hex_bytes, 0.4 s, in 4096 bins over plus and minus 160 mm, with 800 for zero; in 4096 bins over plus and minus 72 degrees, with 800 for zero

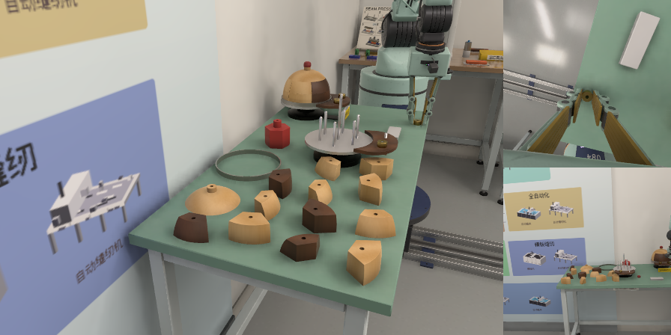R 581 484 1412, 3 99 10, -96 0 26, 26. Base. Camera 512, -1 43 90, 100 2 0

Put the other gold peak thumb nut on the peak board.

8048037D98008007FBFFF800800800
